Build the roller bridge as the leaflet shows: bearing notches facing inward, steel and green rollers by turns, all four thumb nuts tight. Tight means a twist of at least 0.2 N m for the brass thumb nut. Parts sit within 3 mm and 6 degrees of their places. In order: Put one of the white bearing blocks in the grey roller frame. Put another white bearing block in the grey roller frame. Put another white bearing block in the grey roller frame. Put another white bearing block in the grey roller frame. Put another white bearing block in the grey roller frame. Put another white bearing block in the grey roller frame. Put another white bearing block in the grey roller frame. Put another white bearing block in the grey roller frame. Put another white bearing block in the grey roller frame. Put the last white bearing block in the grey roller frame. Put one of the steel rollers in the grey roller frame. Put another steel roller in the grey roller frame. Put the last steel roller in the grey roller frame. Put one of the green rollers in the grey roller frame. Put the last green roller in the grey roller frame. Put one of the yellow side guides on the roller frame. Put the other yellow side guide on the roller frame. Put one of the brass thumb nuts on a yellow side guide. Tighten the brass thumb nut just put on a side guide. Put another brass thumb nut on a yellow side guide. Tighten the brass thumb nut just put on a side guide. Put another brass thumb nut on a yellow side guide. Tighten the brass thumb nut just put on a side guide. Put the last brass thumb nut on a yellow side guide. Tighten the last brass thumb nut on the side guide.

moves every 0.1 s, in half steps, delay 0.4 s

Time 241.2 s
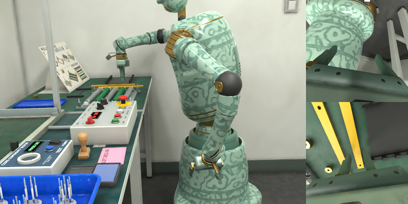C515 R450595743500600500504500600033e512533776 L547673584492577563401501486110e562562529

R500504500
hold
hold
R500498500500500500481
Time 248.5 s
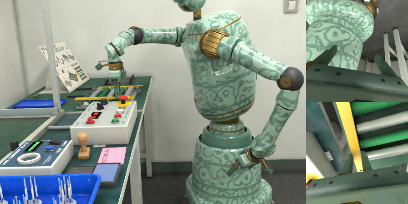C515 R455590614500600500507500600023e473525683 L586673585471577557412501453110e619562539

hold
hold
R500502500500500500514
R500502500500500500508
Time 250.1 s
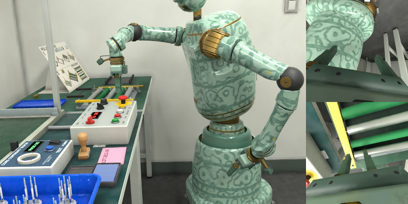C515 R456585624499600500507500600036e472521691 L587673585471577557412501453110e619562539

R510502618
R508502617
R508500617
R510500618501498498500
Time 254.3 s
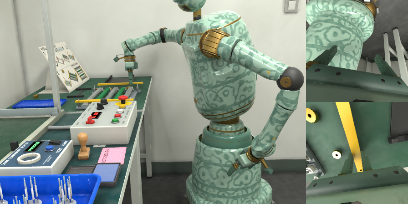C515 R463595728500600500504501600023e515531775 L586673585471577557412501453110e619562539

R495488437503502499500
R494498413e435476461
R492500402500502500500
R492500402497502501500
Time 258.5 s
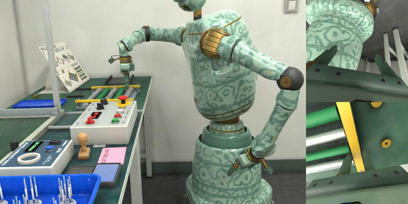C515 R460592689500600500507500600031e488526754 L586673585471577557412501453110e619562539

R500504588501444498500
R502520570501454498500
R504528543501470498500
R503532518
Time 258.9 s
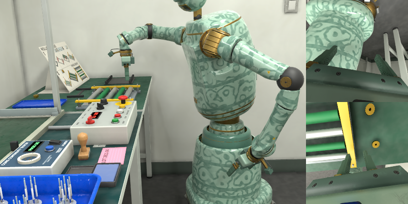C515 R460584697499600500490500599036e494524760 L587673585471577557412501453110e619562539

R500526504502498501500
hold
hold
hold
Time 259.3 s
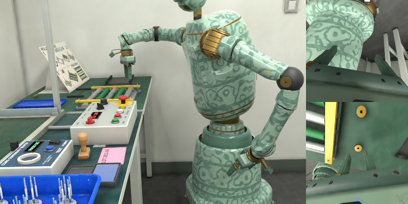C515 R460587712500600500456500590036e504528769 L587673585470577557412501453110e619562539

R500512500
R501524498
R503526499
R502524501
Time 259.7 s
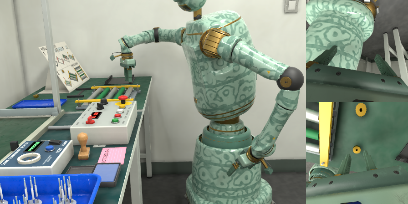C515 R460590713500600500455500589036e504530769 L587673585471577557412501453110e619562539

R500526500
R500526500
R500518500
R502512501
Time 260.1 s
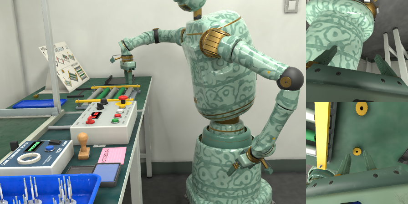C515 R460595713500600501455500590036e504531769 L586673585471577557412501453110e619562539

hold
hold
hold
R501498498500500500481
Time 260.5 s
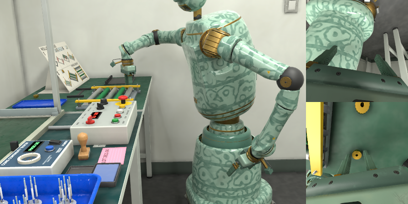C515 R460600713500600500456500590036e503533768 L586673585471577557412501453110e619562539

hold
R500500500
hold
hold
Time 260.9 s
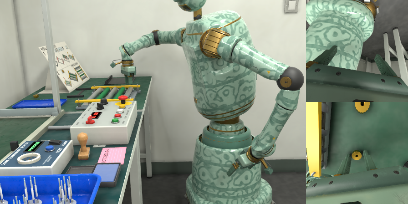C515 R460601713500600500456500590036e503534768 L587673585471577557412501453110e619562539

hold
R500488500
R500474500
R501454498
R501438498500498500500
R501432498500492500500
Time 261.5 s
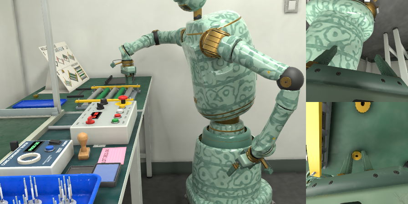C515 R460601713500600500456500590025e503534768 L587673585471577557412501453110e619562539

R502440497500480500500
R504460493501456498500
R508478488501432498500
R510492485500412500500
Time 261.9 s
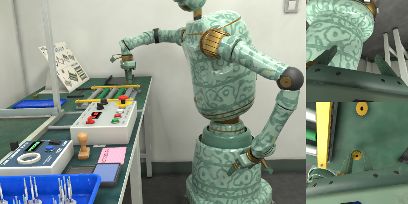C515 R460591712500600500455500589026e504530769 L586673585471577557412501453110e619562539

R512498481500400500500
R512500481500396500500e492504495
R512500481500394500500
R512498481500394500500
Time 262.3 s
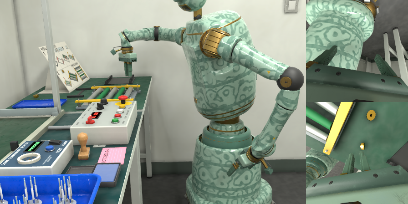C515 R461582711500600500428500570017e504528768 L587673585471577557412501453110e619562539

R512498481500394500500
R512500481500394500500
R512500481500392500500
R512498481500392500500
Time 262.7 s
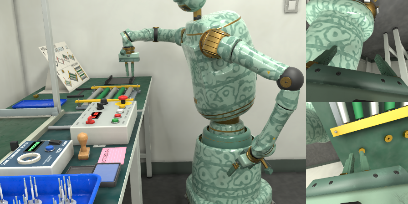C515 R463582707500600500400500498017e502529767 L586673585471577557412501453110e619562539

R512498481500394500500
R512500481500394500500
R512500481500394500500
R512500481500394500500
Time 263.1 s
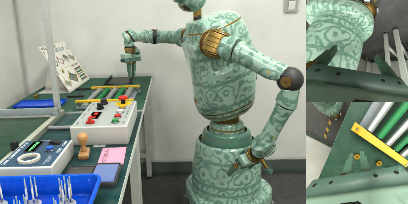C515 R465582703500600500426500433017e500533766 L587673585471577557412501453110e619562539

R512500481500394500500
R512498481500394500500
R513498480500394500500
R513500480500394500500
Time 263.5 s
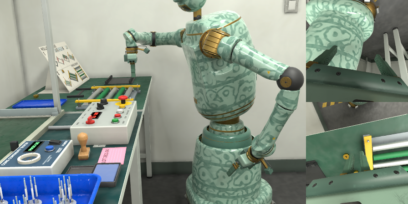C515 R468582697500600500509500400017e497536764 L586673585471577557412501453110e619562539

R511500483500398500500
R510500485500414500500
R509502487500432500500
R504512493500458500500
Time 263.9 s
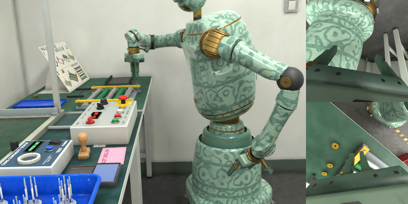C515 R471581693500600500579500439017e495541761 L586673585471577557412501453110e619562539

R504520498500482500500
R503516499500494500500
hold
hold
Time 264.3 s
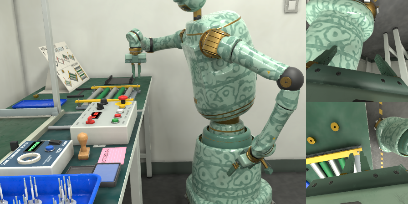C515 R474582689500600500600500501017e492545757 L586673585471577557412501453110e619562539

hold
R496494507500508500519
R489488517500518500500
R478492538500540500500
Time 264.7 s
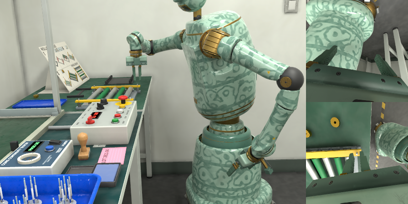C515 R474585689500600500599500510017e493548757 L586673585471577557412501453110e619562539

R464496560500562500500
R454498575500580500500
R451502580500586500500
R462514566500570500500
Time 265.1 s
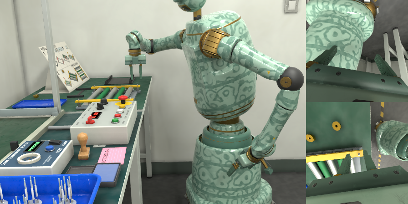C515 R472583692500600500600500500036e494547758 L587673585471577557412501453110e619562539

R475526543500546500500
R487532520502524501500
R496530507
R500518500
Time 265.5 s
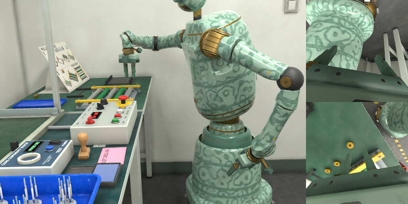C515 R462584708500600500582500443036e501543766 L587673585471577557412501453110e619562539

hold
hold
hold
R502510501
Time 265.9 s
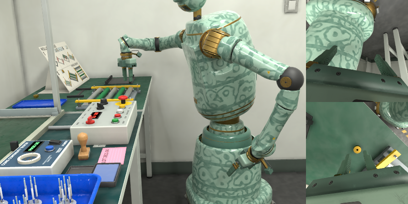C515 R459591712500600500572500431036e504545768 L586673585471577557412501453110e619562539

R503522499
R501526498
R501524498
R500524500
R502526501
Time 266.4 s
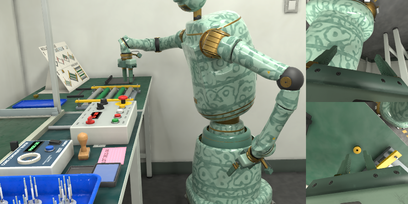C515 R459592712500600501573500431036e505545768 L587673585471577557412501453110e619562539

R503520499
R501510498
R500504500
hold
